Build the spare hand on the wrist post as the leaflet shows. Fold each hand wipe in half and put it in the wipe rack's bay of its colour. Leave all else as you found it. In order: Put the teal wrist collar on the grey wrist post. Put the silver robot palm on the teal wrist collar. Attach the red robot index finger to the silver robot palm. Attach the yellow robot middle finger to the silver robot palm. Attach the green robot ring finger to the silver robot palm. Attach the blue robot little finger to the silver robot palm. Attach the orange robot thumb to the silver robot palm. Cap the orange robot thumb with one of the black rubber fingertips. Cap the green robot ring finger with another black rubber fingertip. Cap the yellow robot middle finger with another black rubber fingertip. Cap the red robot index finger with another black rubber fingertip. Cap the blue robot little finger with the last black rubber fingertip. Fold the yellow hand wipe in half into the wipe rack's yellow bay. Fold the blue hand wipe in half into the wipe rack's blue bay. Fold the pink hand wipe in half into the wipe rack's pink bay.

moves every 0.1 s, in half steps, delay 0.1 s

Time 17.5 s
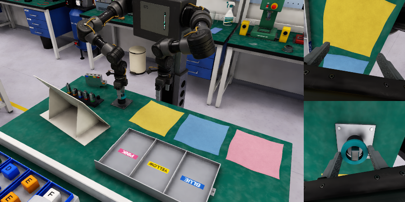C537 R452719560500600500523500597061e405621584 L517691524500600500547500588110e552597481

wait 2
R498500502
R497500504
R497502504
R500504502
R500508502
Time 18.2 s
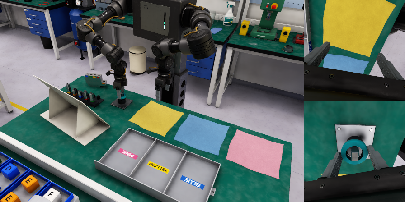C537 R452719561500600500523500597061e404622585 L517691524500600500547500588110e552597481

R500508500
R500506500
R502506500
R502508500
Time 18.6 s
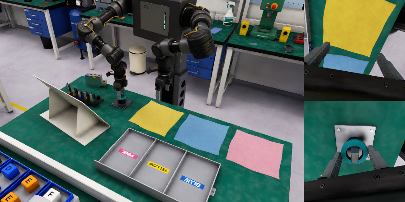C537 R452721561500600500523500597061e405623585 L517692523500600500547500588110e552597481

R500508500
R500506500
R500506500
R500508500
